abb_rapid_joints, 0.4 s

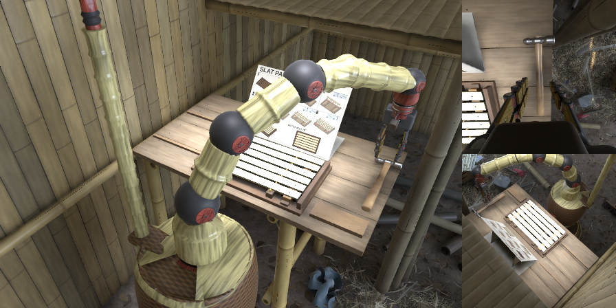R joints 32 29 25 55 0 72 -33, 645 -381 917, 0 1 -100, 1 -100 -1, 50. Torso joints 61. Base. Camera -522 -485 1713, 66 44 -61, 54 -84 -2
MoveAbsJ [32.0,28.8,24.6,54.6,0.4,71.8,-32.7], vmax, fine, tool0;
g_MoveTo 49.8;
Set_torso [60.7];
Set_base [0.0,0.0,0.0];

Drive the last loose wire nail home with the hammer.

MoveAbsJ [32.4,27.5,24.5,55.5,0.3,72.8,-33.0], vmax, fine, tool0;
Set_base [-0.2,0.0,0.0];
